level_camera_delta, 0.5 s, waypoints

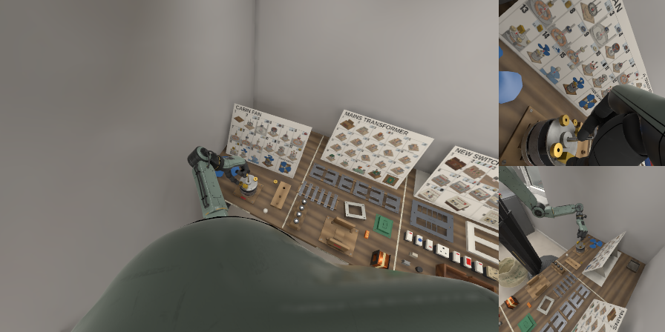R -42 852 478, 33 90 -30, 69 -1 73, 15, tips 20 32 149, 21 80 150, 8 53 89, -14 48 80. Base. Head -17 57. Camera 1001, 0 84 54, 100 0 0

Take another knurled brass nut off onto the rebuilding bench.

R500535500500500501499t500501500i500498500m500500500r500500500 B500500500
